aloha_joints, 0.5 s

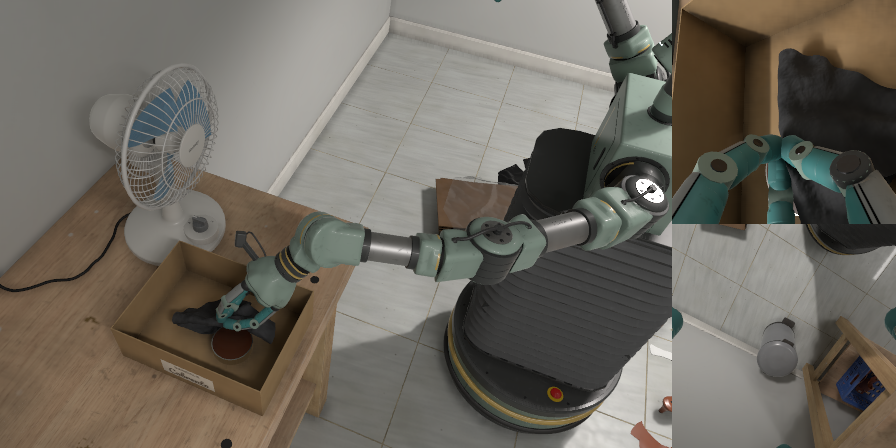R joints 144 6 -130 37 -103 158 46, 501 -146 353, 0 0 -100, 0 100 0, 142, tips 0 -82 147, 71 41 147, -71 41 147. L joints 102 52 -100 34 -121 61 -101, 675 711 71, 57 45 -69, 40 -88 -25, 0, tips 0 5 148, 5 -5 148, -8 -8 148. Torso joints 218. Camera 344 1147 939, 21 -62 -75, -92 -38 6
[1.776, 0.908, -1.743, 0.593, -2.104, 1.066, -1.760, 0.00, 0.000, 0.005, 0.148, 0.005, -0.005, 0.148, -0.008, -0.008, 0.148, 2.507, 0.108, -2.270, 0.651, -1.801, 2.754, 0.807, 1.00, 0.000, -0.082, 0.147, 0.071, 0.041, 0.147, -0.071, 0.041, 0.147, 0.218]

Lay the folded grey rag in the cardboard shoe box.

[1.725, 0.876, -1.845, 0.574, -2.300, 1.023, -1.496, 0.08, 0.000, -0.011, 0.138, -0.015, 0.008, 0.134, 0.011, 0.007, 0.134, 2.507, 0.108, -2.271, 0.650, -1.801, 2.754, 0.806, 1.00, 0.000, -0.082, 0.147, 0.071, 0.041, 0.147, -0.071, 0.041, 0.147, 0.218]
